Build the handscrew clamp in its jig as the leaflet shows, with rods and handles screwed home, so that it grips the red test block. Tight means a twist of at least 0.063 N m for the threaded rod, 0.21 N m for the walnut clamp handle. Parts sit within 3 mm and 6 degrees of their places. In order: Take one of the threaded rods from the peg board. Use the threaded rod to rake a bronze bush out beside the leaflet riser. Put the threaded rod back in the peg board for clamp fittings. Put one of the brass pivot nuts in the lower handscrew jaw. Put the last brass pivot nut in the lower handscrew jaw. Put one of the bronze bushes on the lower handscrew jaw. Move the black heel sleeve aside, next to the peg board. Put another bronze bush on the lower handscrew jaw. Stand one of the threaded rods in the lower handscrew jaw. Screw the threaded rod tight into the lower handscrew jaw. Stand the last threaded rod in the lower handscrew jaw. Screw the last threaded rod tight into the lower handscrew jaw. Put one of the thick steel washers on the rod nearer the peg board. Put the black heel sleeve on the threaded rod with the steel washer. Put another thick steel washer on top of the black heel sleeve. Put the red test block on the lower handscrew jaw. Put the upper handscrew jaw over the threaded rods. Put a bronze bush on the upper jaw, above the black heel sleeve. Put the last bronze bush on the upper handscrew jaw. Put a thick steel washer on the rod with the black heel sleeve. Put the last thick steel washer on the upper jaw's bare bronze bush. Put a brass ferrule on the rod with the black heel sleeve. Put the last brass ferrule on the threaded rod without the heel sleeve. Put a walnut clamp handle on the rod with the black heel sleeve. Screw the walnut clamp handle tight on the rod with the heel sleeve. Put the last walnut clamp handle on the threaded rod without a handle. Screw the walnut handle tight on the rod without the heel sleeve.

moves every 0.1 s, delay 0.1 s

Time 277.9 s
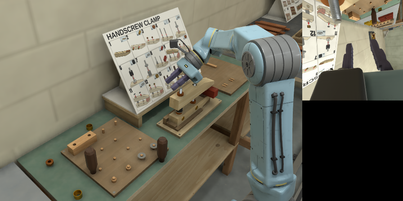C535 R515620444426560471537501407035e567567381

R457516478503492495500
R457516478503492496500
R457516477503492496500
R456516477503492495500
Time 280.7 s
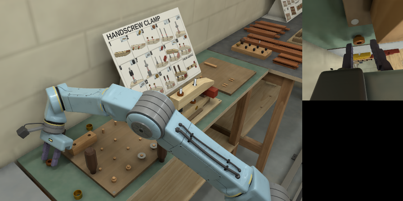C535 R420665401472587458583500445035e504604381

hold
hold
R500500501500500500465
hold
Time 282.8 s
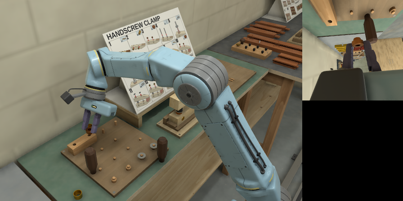C535 R460636409480587454592501461022e533579381

R546487524500472499500
R548488527499472499500
R548488527499473500500
R547489526500473500500
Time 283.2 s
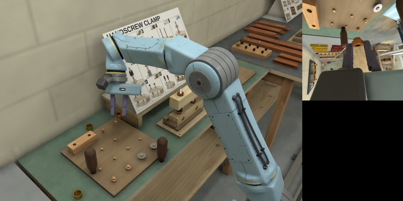C535 R478631418498587450600500496022e538578387

R547488527500472500500
R546488527500473499500
R546489528500473499500
R547489530500472500500
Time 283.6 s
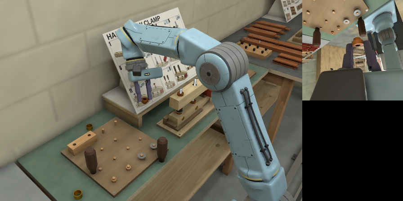C535 R499625430518587453593500536022e545577393

R545490531500473500500
R543491533500473500500
R542492536500472500500
R540493539500472499500
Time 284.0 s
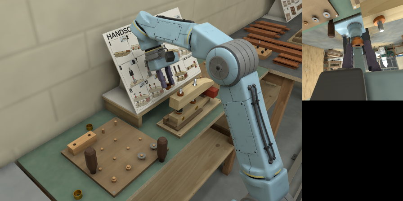C535 R519621443534587464572501570022e552576397

R538494542501473499500
R535495543500473500500
R534496542500474500500
R528502536501478500500
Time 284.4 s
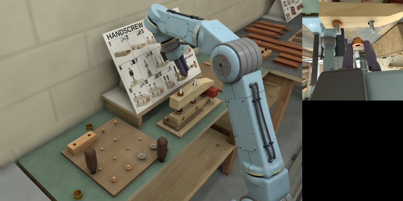C535 R535618461546587481538501593022e556577401

R519507525501485500500
R509506513500492500500
R502503504500497500500
hold
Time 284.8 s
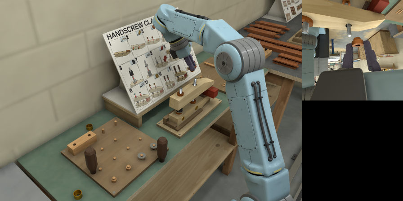C535 R543620470549587490520500598022e559578404

R500500500
R501501499
R506505490
R511508483
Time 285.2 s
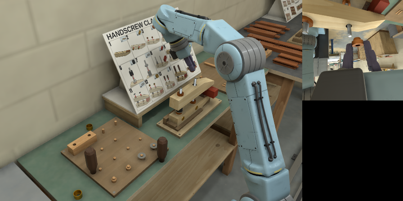C535 R543621469549587490520500598022e559577403

R509508487
R503507496
R500508500
R500508500
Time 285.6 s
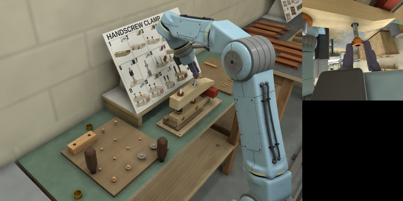C535 R546624465549587490520500598022e562574399

R499506500
R500502500
hold
hold
R500510500
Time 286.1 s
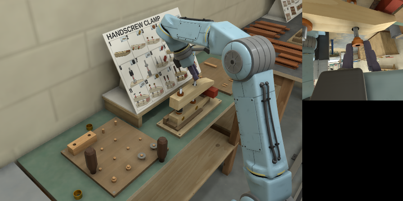C535 R546626465549587490520500598022e562574399

R500519500
R500516500
R500509500
R500507500
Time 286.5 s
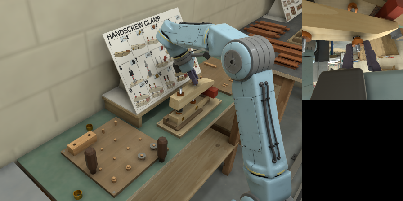C535 R546632465549587490520500598022e562575400

R500506500
R500503500
hold
hold
R500503500500500500515
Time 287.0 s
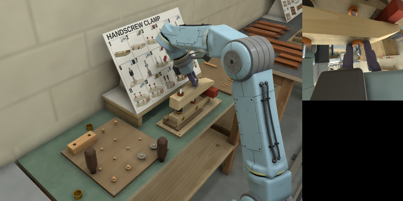C535 R546633465549587490520500598022e562575400

R500503500500500500506
hold
hold
R500502500499500500506
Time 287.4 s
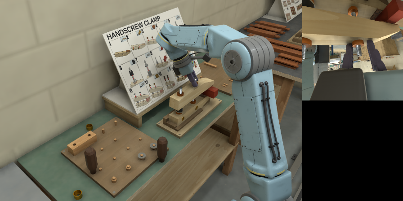C535 R546634465549587490520500598029e562575400

R500502498
R500493498
R500477499
R497469492500501500500
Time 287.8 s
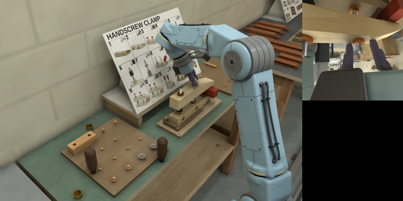C535 R546631464549586490520500598035e562575400

R491476477500504500500
R486485464500507500500
R483491457500509499505
R479497455500509499500
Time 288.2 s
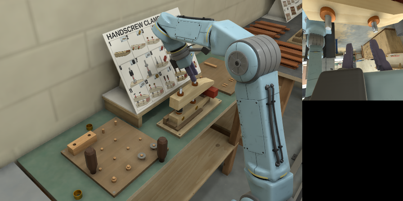C535 R541622453548587487527500596035e562572393

R476504458500509500500
R474511463500510500497
R471516467499510500500
R469521471499509500500
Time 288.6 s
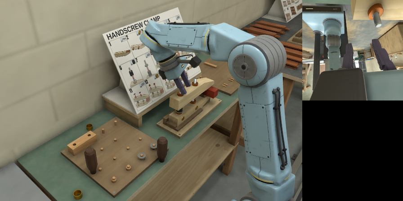C535 R528625434546586479542500591037e561569385

R468526473500509500500
R468529475500510501500
R469531475500510501500
R472534474500509500500
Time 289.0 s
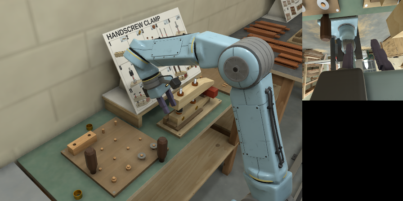C535 R516636424542587473554500584037e556571386

R474537475500509500500
R479538479500509501500
R485537484500507501500
R491527490500504500500
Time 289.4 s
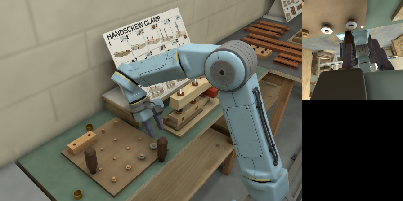C535 R505653413539586468564500577037e549574389

R496512496
hold
hold
hold
hold
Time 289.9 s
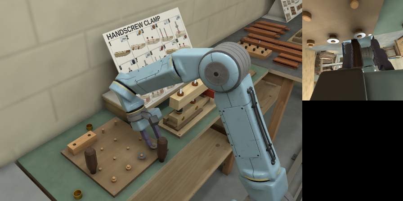C535 R504658412538586467566500575037e546575390

R501507500
R502514500
R501513500
R501508501
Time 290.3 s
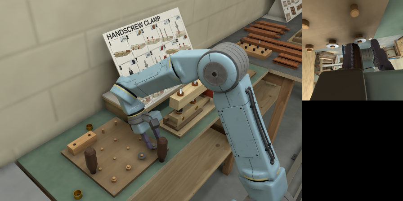C535 R504661412538586467566500576037e546576391

R501505501
R501502501
hold
R500500501500500500463
